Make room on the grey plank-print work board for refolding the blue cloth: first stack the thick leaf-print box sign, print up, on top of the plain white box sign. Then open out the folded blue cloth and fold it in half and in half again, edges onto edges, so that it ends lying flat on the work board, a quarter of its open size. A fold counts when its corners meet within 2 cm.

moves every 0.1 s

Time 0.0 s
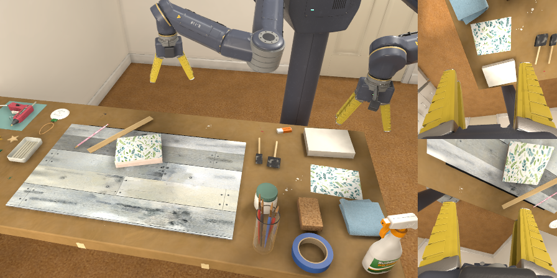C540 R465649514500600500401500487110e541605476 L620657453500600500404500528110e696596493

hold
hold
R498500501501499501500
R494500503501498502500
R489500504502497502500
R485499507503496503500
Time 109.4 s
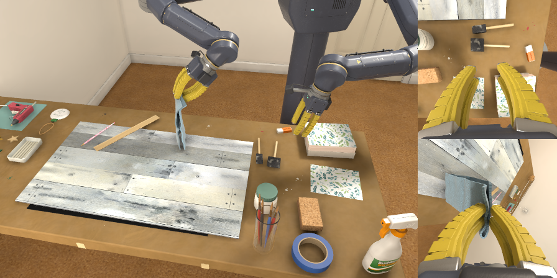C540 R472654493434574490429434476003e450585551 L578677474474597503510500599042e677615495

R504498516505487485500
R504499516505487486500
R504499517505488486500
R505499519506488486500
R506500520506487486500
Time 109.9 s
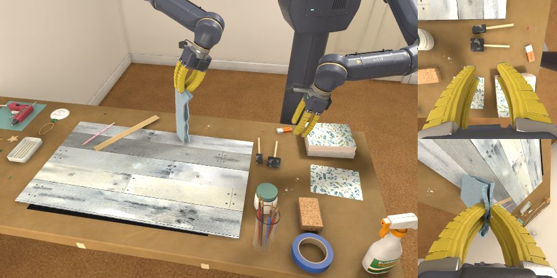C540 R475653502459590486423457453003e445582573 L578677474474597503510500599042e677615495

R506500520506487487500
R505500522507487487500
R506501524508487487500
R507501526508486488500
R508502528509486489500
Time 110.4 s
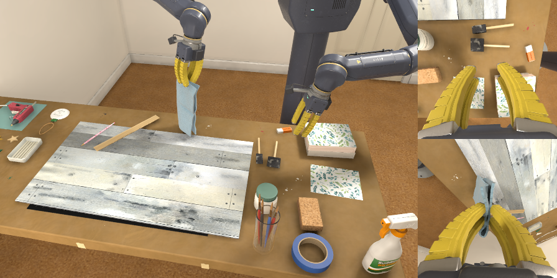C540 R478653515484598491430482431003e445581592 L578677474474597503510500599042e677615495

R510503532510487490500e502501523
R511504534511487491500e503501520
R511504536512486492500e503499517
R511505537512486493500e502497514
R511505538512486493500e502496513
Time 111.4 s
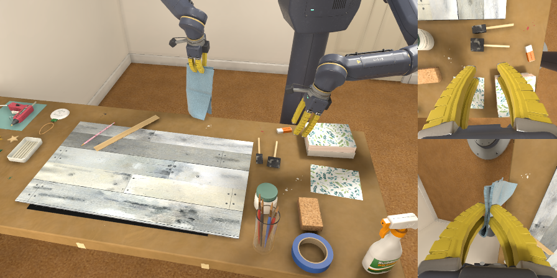C540 R490661554507595532474532409003e447578608 L578677474474597503510500599042e677615495

R506531521507492495500e498506491
R503537509503496498500e497510486
R501539502e497512483
R500539499e497512481
R498538495e497508475
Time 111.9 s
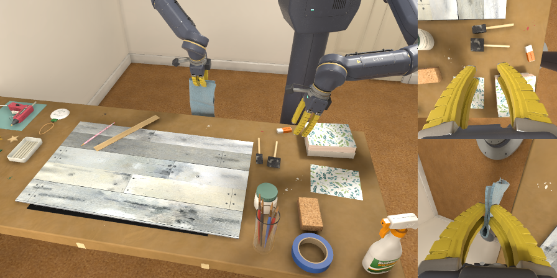C540 R491681558508593537481538410003e446583600 L578677474474597503510500599042e676615495

R498536491e496501465
R496532484e497497456
R495526476e499498453
R494520471e501501457
R494516468
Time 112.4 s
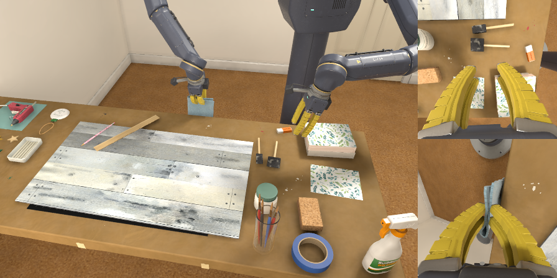C540 R488696547508593537481538409003e445583577 L578677474474597503510500599042e676615495

R493513466
R493511464
R492509463499499500500
R491508462498499501500
R491505459496500501500
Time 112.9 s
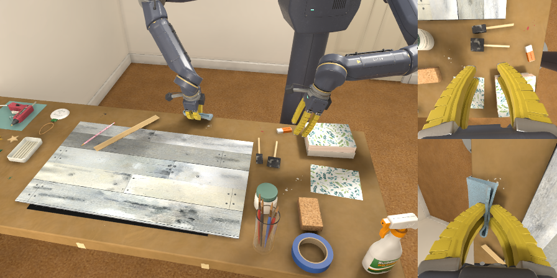C540 R484702527507593535481536409003e447587561 L578677474474597503510500599042e676615495

R491503457495500501500
R491501456494500501500
R491501455493500502500
R490500455493500502500
R490500455494499501500
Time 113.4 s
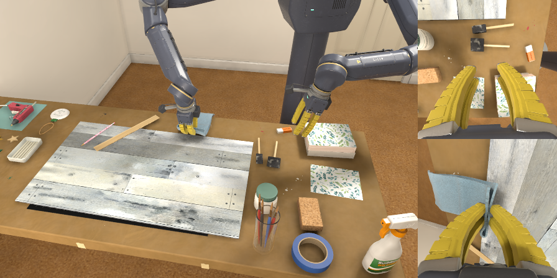C540 R479702502505597525480526405003e450589550 L578677474474597503510500599042e676615495

R490500455494500501500e508501477
R491501455493500502500
R490500454493500502500
R490500455494499502500
R490500456494500502500
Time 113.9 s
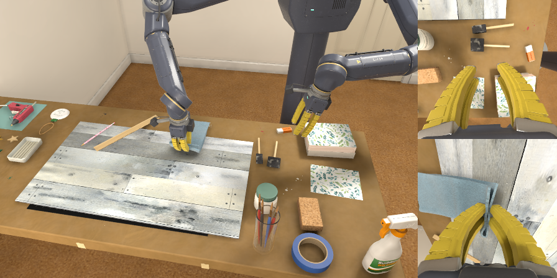C540 R474702478503599515480515403003e455591537 L578677474474597503510500599042e676615495

R491500455493500502500
R491501455493500501500
R491501455494499501500e515505475
R491500457494500502500e515504476
R491500461494500502500e514506479
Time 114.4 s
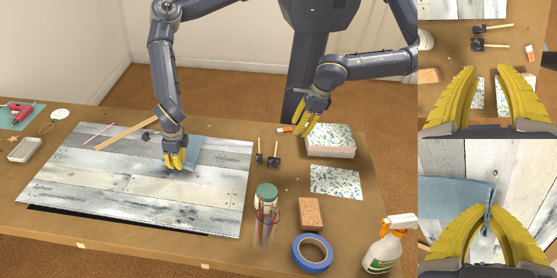C540 R469703454501600504479504402003e463595524 L578677474474597503510500599042e676615495

R493501471495500502500
R496500481
R498499491
R499500498499500500500
hold
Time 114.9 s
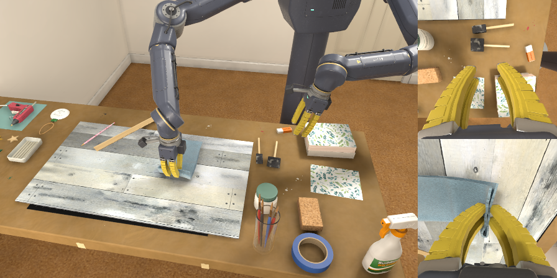C540 R467703447500600500479500402003e467597519 L578677474474597503510500599042e676615495

hold
R501500500
R501498502500499500500
R502491506
R503483514
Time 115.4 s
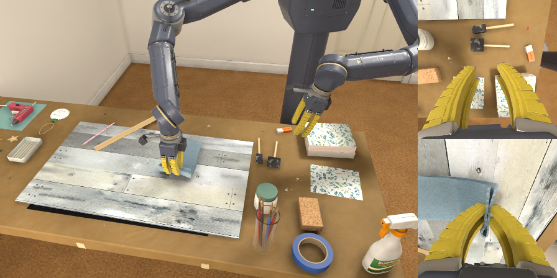C540 R468700449500600500480500402003e465595521 L578677474474597503510500599042e676615495

R504476523
R505474530
R507474535
R508479538
R508487541
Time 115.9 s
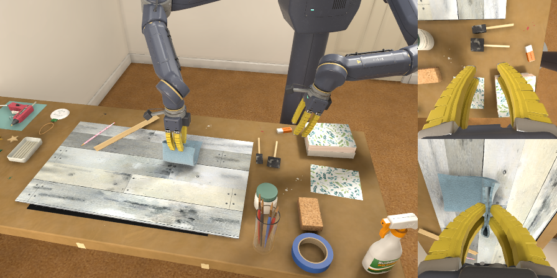C540 R472688467499600499480499402003e454587538 L578677474474597503510500599042e677615495

R507498542
R507510540
R507518536
R506523530
R505525524
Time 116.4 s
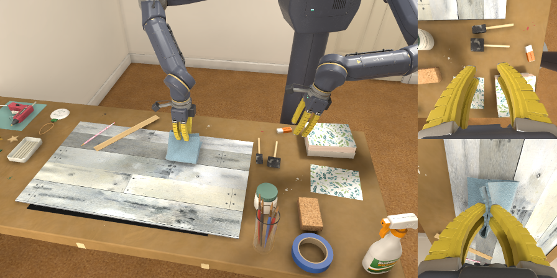C540 R475695486500600500480500402003e449587552 L578677474474597503510500599042e677615495

R504526519
R503524515
R502519510
R501513506
hold
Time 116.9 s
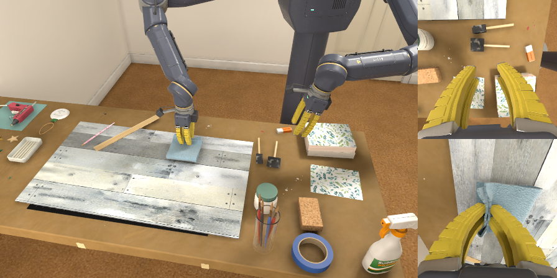C540 R476705492500600500480500402003e450589551 L578677474474597503510500599042e676615495

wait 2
R500500500
R500500500500500500540
R500500500500500500540
R500500500500500500540
R500500500500500500540
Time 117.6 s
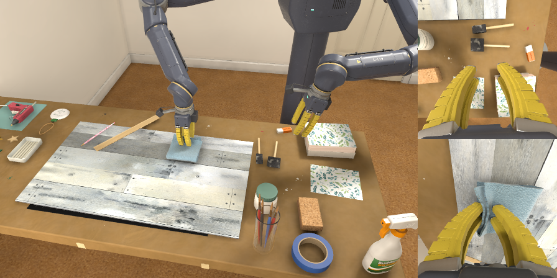C540 R476705492500600500480500402021e450589551 L578677474474597503510500599042e676615495

R500500500500500500540
R500500500500500500532
hold
hold
hold
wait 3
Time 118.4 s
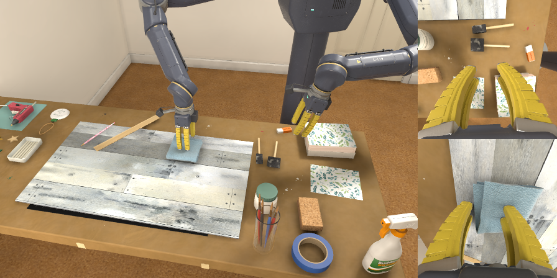C540 R476705492500600500480500402061e450589551 L578677474474597503510500599042e676615495

R500498501
R500492503
R500484505
R500476507
R497469506
